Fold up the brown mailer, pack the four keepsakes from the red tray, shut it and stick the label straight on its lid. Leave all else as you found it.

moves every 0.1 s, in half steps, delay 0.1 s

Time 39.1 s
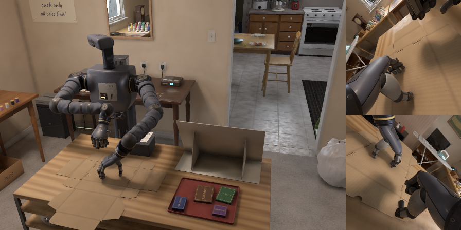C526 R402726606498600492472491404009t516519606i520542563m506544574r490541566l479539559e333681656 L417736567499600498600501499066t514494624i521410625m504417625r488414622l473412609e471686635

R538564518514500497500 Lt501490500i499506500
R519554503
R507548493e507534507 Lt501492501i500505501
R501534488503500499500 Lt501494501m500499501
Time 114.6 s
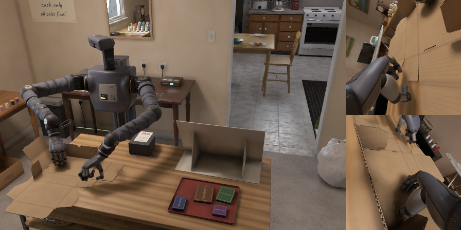C526 R346736600500600500542500409046t512512624i521571624m504574624r488578622l472580609e283668678 L396735551502592462596508525022t516479606i517427607m506457574r490460566l478461559e468686634

hold
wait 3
L497508493
hold
hold
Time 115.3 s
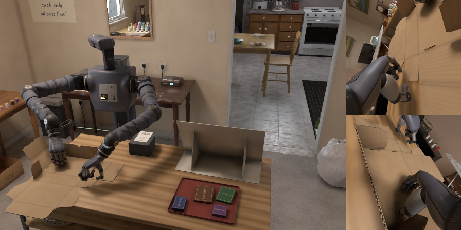C526 R346736600500600500542500409046t512512624i521571624m504574624r488578622l472580609e283668678 L396735551502592461596508525022t516479606i517427607m506457574r490460566l478461559e468686634

hold
L498518492
L497526493
L492536494
L485540497
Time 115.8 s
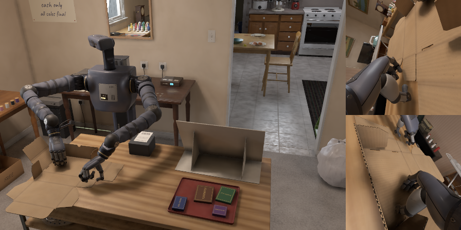C526 R346736600500600500542500409046t512512624i521571624m504574624r488578622l472580609e283668678 L396737552502592461596508526022t516479606i517427607m506457574r490460566l478461559e468687634

L478530497
L475516498
L478512497t501500501i500500501
L479512498
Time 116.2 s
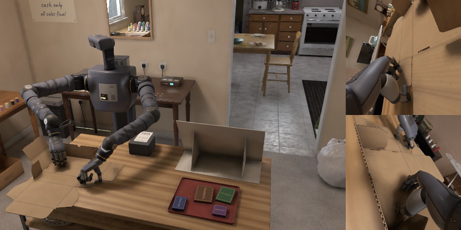C526 R346736600499600500542500409046t512512624i520571624m504574624r488578622l472580609e283668678 L393740552503592461596508526023t515480606i517428607m506457574r490460566l478461559e466689634

L482506498502502501500t503498500
Rt504507500i501505501 L485502497501504506500
R494552498 L485494497497508515500t505497499
R493552500 L486484500495510526500t505496498
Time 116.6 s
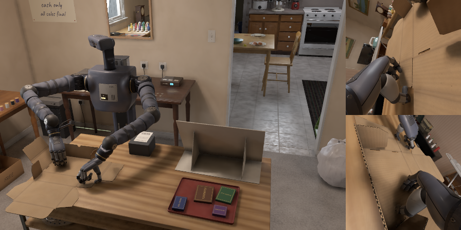C526 R346736600499600500542500409046t512511624i521570624m504574624r488578622l472580609e283668678 L392740553500592460596511524025t514482608i517427608m506457574r490460566l478461559e466689634

Rt503509500 L484476502493514532500t505495497
R496552499 L483474503492514533500t505494497
L481472504491514535500t506493496e518536517
L473470504491514535500t506493496e507536514
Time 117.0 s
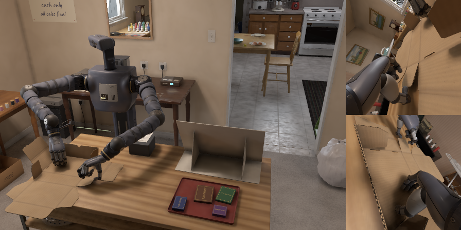C526 R346736600499600500542500409046t512511624i521570624m504573624r488578622l472580609e283668678 L391733553476586456593533514025t514482607i517427608m506457574r490460566l478461559e472695637

L460470502493512529500t507493497
L446474502497508519500t506495498
L432486505501502503500t506497500
R494552498 L423502507506496487500
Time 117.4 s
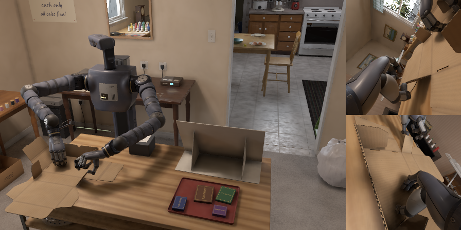C526 R346736600499600500541500409046t512511623i521571624m504574624r488578622l472580609e283668678 L385723555459578454587549505017t517475603i517427608m506457574r490460566l478461559e472700639

R494552498 L421518507510492478500t504502503
L423530507509490475500t503506504e452448478
L433526503507488476500t500504503e447446479
R494552498t503509501i500504501 L445536504507488476500t499503502e442456483
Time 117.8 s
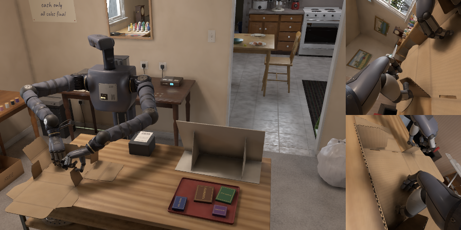C526 R346736600500600500542500409046t512512623i521571624m504574624r488578622l472580609e283668678 L370725558474586456593534513019t521477606i517427608m506457574r490460566l478461559e463691634

L454548501507490478500t498502501
L461556498507492483500t498502501
L472558496504494486500t498501500
L480554494504496491500t498501500
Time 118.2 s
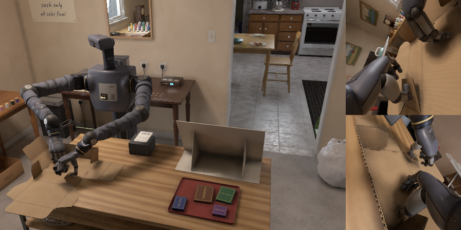C526 R346736600500600500542500409046t512512624i521571624m504574624r488578622l472580609e283668678 L361734560490590459596520520022t519479607i517427608m506457574r490460566l478461559e451685632

L488540492502498494500
L494526494t499501501
R494552498t503508500 L501500491
Rt504507500i500505501 L508468488t502501502
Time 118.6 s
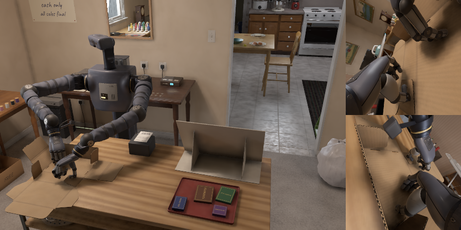C526 R346736600499600500542500409046t512512624i521571624m504575625r488578622l472580609e283668678 L360737560494591459596516522022t514479606i517427608m506457574r490460566l478461559e446686632

L518438483
L527424484t501500500e529460496
Rt503508500i500505501 L532424485502500501500e533458498
L535436487501500498500t500499499e534458499
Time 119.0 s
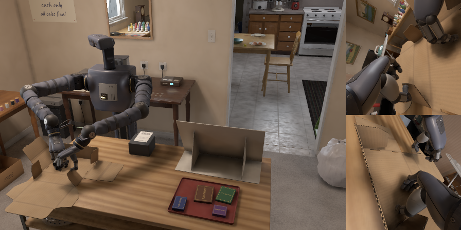C526 R346736600500600500542500409046t512512624i521571624m504574624r488578622l472580609e283668678 L365723559494591459596516522023t517480607i517427608m506457574r490460566l478461559e451681631

L539468481496494488500
L540498472490486479500
R494552498t503508501i500504501 L537512467486482474500
L534514467486482474500
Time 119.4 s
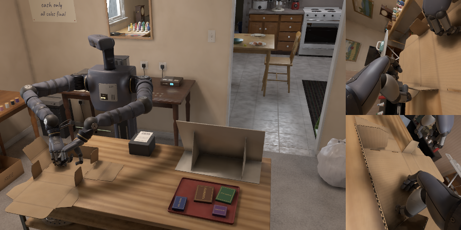C526 R346736600500600500542500409046t512512623i521571624m504574624r488578622l472580609e283668678 L374716556506588454596508527022t516479606i517427608m506457574r490460566l478461559e456673631

L520512477492490483500
Rt503509500
hold
hold
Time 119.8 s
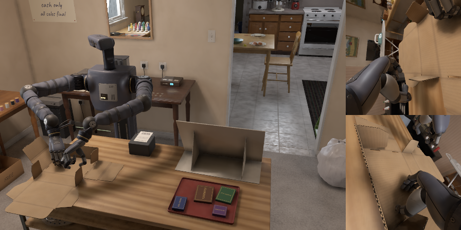C526 R346736600500600500542500409046t512512624i521571624m504574624r488578622l472580609e283668678 L378717553518585450594500533022t516479606i517427608m506457574r490460566l478461559e455670631

L498528489
Rt503508501 L499548487
L499558487
L499552487500500500500
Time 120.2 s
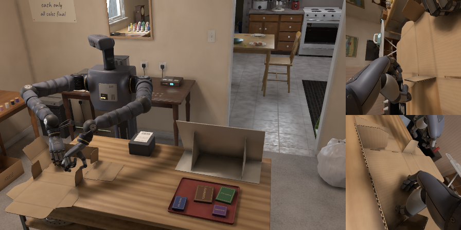C526 R346736600500600500542500409046t512512624i521571624m504574624r488578622l472580609e283668678 L378722553518585450594500533022t516479606i517427608m506457574r490460566l478461559e455672631

L499538490
hold
Ri500505501
Rt503507500
Lt500496500i500504500
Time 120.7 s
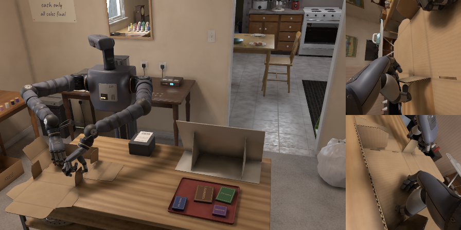C526 R346736600500600500542500409046t512512624i521571624m504574625r488578622l472580609e283668678 L379727552517584449594500533022t516479606i517427608m506457574r490460566l478461559e454675631

Lt501495500i501505500
Li501505500
Li501505500
Lt500498500i500505500
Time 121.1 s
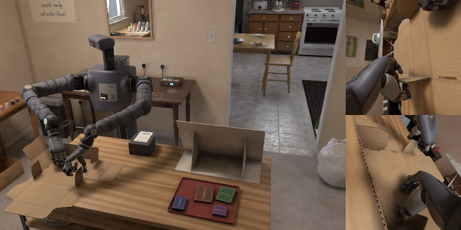C526 R346736600500600500542500409046t512512624i521571624m504574624r488578622l472580609e283668678 L379727552518584449594500533015t517474606i518433608m506457574r490460566l478461559e454675631

Lt500498500i500505500
Lt500497500i500505500
Lt500496500i500505500
Lt500496500i501505500
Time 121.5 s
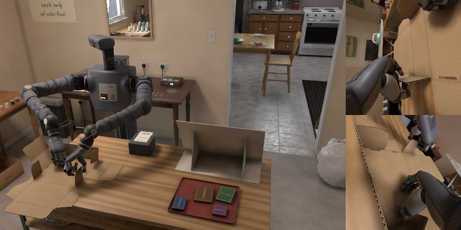C526 R346736600500600500542500409046t512512624i521571624m504574624r488578622l472580609e283668678 L379727552518584449594500533008t517471606i518439608m507457574r490460566l478461559e454675631

Lt500496500i501505500
Lt500496500i500505500
Lt500501500i500505500
Lt500499499i500502499
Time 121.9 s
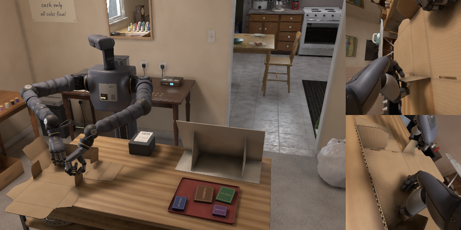C526 R346736600500600500542500409046t512512624i521571624m504574624r488578622l472580609e283668678 L379727552518584449594500533001t517467607i519445608m507457574r490460566l478461559e454675631

Lt501493496i501506495m500500498r500500498l501499498
Lt502486493i502511492m500500497r500500497
Lt502484491i503514490m500500497r500500497l501499497
Lt503483490i503515489m500500497r500500497
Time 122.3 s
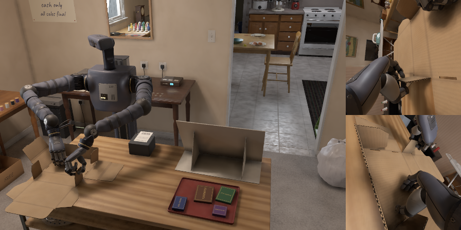C526 R346736600500600500542500409046t512512624i521571624m504574624r488578622l472580609e283668678 L378727552517585449594500533000t517466606i520447607m507457572r490460564l479460558e454675631

Lm500500497r500500497l500500498
Lt504482489i503517489m500500497r500500497l500500498
Lm500500497r500500497l500500498
Lm500500497r500499497l500499498
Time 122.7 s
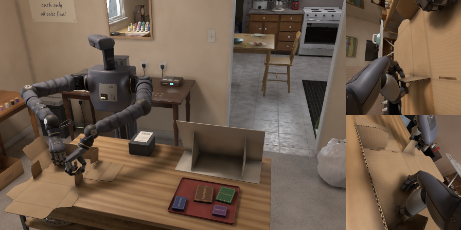C526 R346736600500600500542500409046t512512624i521571624m504574624r488578622l472580609e283668678 L378727552517585449594501533000t516465606i519447607m507457568r490460560l479460555e454675631

L498506492
L498504496503502499500t504481488m500500497r500499498l500499498e503488499
L499500502504508501500e509486501
L503496509504512501500
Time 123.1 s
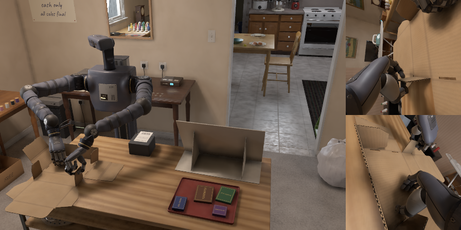C526 R346736600500600500542500409046t512512624i521571624m504574624r488578622l472580609e283669678 L378727553516585450595500531000t516465606i519447607m507456564r490459558l478459552e455675631

Rt503508501 L504496515507516500500m500499499r500499499l500499499
L507494522509518501500
L505492525509522501500
Rt504509500 L506494531509524501500m500499500r499499499
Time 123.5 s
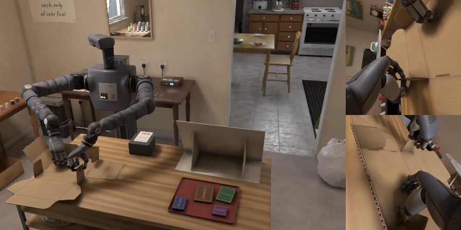C526 R347736600500600500542500409047t511511624i521571624m504574624r488578622l472580609e283668678 L380725558509587452598500519000t517464607i519448607m507456563r490458556l478458551e460674631

Rt504511500i500504501 L506498535509524501500t504481488i504518488
Rt504513500i500503501m500501501 L506502538512524501500t504480487
L507510536513524499500
L508518532511524498500
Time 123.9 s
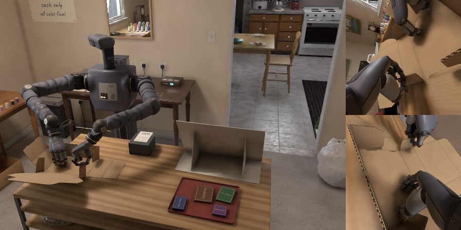C526 R347736600500600500542500409047t512511624i521572625m505575625r488578622l472580609e283668678 L381723566500590456600501501000t517463607i519449608m507455563r490457556l478458551e467675633

L509526530511524498500
Rt503511499 L508532527511522498500
Rm499501500 L508538524512522496500
Rt503510500i500503500 L507542519511520495500t504482489i504518486
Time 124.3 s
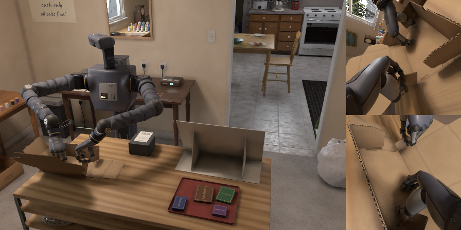C526 R347736600500600500542500409047t512511624i521572625m505575625r488578622l472580609e283668678 L383724573493592461599501484000t517462606i519448609m507455563r490457556l478458551e470678634

L503544514509518497500
L502544508509512497500
Rt503511500i499500500m500499500 L502542501
Rt504513500 L499540494505502496500
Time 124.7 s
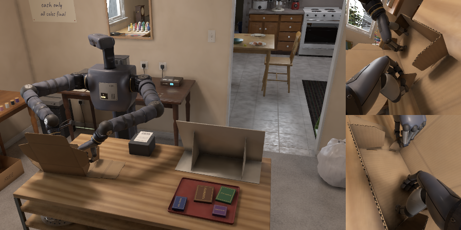C526 R347736601500600500542500409047t512512624i521573624m504576624r488578622l472580609e283668678 L384727578490593466596501474000t518462605i519448609m507455563r490457556l478458551e471681634

R491548496t504514499i500499500 L498540489
R491530496 L499542487
R492506494 L500544486
R494482494t503509500i500498500
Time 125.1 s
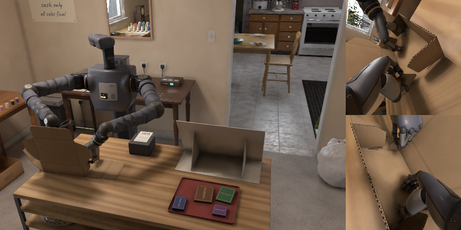C526 R346736601500600500542500409041t514519623i521576625m504576624r488578622l472580609e283668678 L384730579490594466596501473000t519462605i519448609m507455563r490457556l478458551e472682635

R496458499t501500501
R494434530497496498500t500492502i500504501m500502501 L501522498
R486430560495492497500t500492501
R473430573491490496500
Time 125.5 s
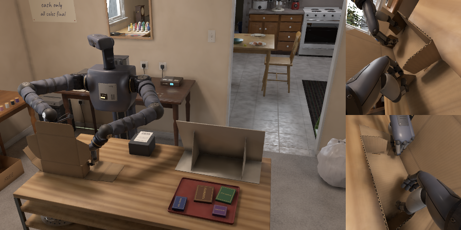C526 R345726605501600499543498410041t515520625i521576625m504576625r488578622l472580609e279664682 L384732578490594467596501473000t519462605i519448609m507454562r490457556l478458551e471683634

R460434574487486494500
R442444572487482491500
R428454568483478489500
R418466551481474489500
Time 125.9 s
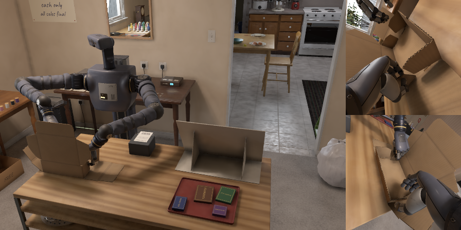C526 R336713621506599489552487416045t516516624i521577625m504577625r488578622l472580609e266662701 L384732578490594467596501473000t519462605i519448608m507454562r490457556l478458551e471683634

R414478532479472488500
R413490512480472487500
R415498498478472486500
R421502486477472487500
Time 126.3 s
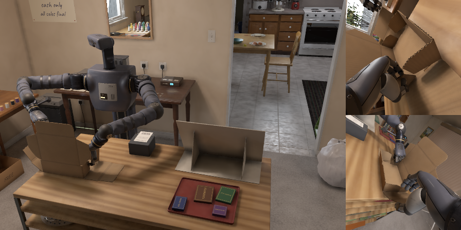C526 R318708627519595476566470431046t516516624i521577625m504577625r488578622l472580609e258668723 L384732578490594467596500473000t519462605i519449608m507454562r490457556l478458551e471683634

R425506476476472489500
R430512468476472489500
R436518459477472487500
R440532453477472487500
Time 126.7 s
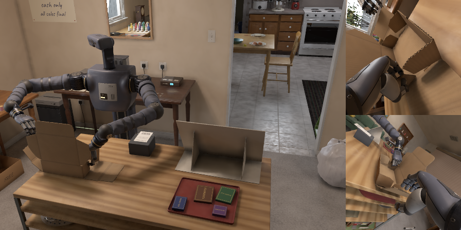C526 R303708622533588465574453453046t516516624i521577625m504577625r488578622l472580609e258675726 L384732578490594466596500473000t519462605i519449608m507454562r490457556l478458551e471683634

R443552452476474489500e520562434
R452578461479478491500e528578437 Le498502499
R462590470486484493500e533580443
R481562482493492496500e523550465
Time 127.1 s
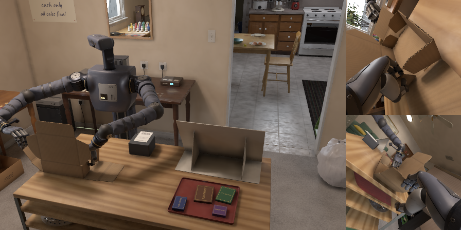C526 R292720613547578459577441475046t516516624i521577625m504577625r488578622l472580609e262687714 L384732578490594467596500473000t519462605i519449608m507454562r490457556l478458551e471683634

R493526493
hold
hold
hold
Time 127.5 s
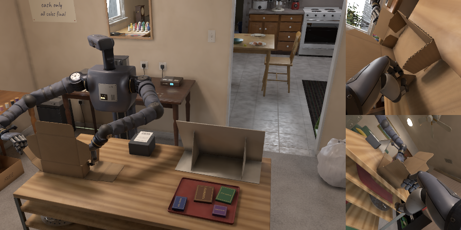C526 R291725612549577458576439478046t516516624i521577625m504577625r488578622l472580609e265694709 L384732578490594466596500473000t519462605i519449608m507454562r490457556l478458551e471682634

hold
R501504496
R498504492
R498504492
hold
